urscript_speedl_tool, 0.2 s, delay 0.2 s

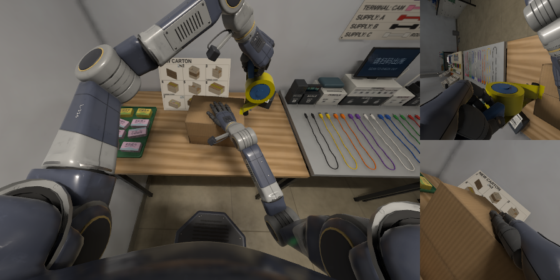R 40 528 443, -14 90 41, -28 -44 85, 30, tips 55 104 75, 27 144 96, 4 153 102, -18 145 98, -40 123 85. L 149 269 481, 15 78 61, -83 -23 50, 14, tips 27 -30 124, 22 -65 126, 3 -52 123, -11 -42 114, -21 -42 101. Base. Head 3 56. Camera 1435, 0 83 56, 100 0 0

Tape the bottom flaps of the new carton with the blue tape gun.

speedl(in_tool([0.139, -0.159, -0.081, 0.02, 0.00, -0.02]), a=5) # right
rq_move(182) # right
set_thumb([0.013, -0.004, -0.006]) # right
set_index([0.000, 0.000, 0.000]) # right
set_middle([0.005, 0.015, -0.015]) # right
set_ring([-0.003, 0.008, -0.013]) # right
set_little([0.000, 0.000, 0.000]) # right
speedl(in_tool([0.019, 0.032, 0.002, 0.07, -0.05, -0.07]), a=5) # left
rq_move(254) # left
set_thumb([0.000, 0.000, 0.000]) # left
set_index([0.000, 0.000, 0.000]) # left
set_middle([0.000, 0.000, 0.000]) # left
set_ring([0.004, 0.018, -0.018]) # left
set_little([0.000, 0.000, 0.000]) # left
set_base([0.000, 0.000, 0.00])
set_head([0.00, 0.00])
